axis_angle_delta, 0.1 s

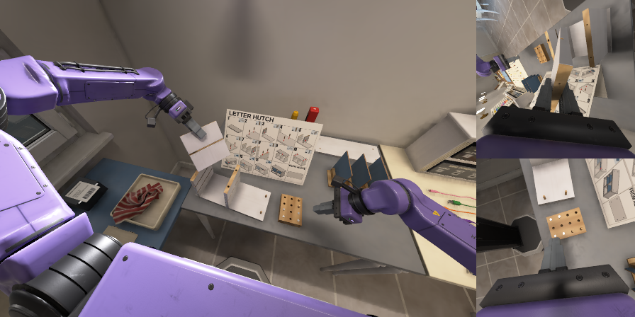R 378 -200 166, 5 47 -88, 99 -13 -1, 0. L 496 250 304, -10 -67 -74, 55 58 -60, 19. Base. Head 14 52. Camera 123 18 698, 60 15 -79, 24 -97 0

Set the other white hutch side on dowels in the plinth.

right position: 0.0 0.0 0.0
left position: -0.7 -1.8 0.2; rotation: 0.11 -0.46 -0.88 9.7; gripper: 0.0
base: 0.0 0.0 0.0
